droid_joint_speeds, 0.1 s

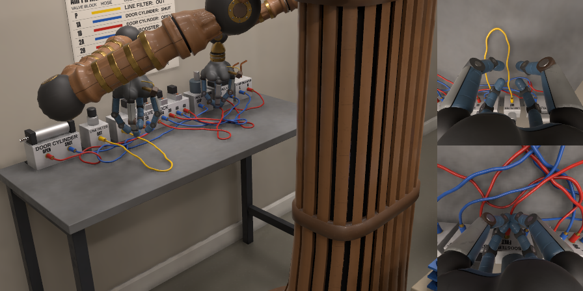R joints 44 84 -113 90 81 -65 -2, 726 -259 50, 5 1 -100, 62 78 4, 0, tips 0 -9 179, 9 3 179, -2 10 174, -11 -1 174. L joints 61 66 -95 123 67 -98 17, 550 236 139, 0 0 -100, -71 70 0, 42, tips 0 31 179, 30 0 179, 0 -31 179, -31 0 179. Torso joints 384. Base. Camera -836 1109 766, 69 -60 -40, -67 -74 -4

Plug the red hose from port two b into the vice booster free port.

[-0.02, 0.00, 0.02, -0.05, 0.02, -0.01, -0.04, 1.00, 0.000, 0.034, -0.025, -0.047, 0.004, -0.038, 0.000, -0.041, -0.029, 0.036, -0.004, -0.026, 0.00, 0.00, 0.00, -0.01, 0.00, 0.00, 0.00, 0.78, 0.000, 0.000, 0.000, 0.000, 0.000, 0.000, 0.000, 0.000, 0.000, 0.000, 0.000, 0.000, 0.000, 0.000, 0.000, 0.00]
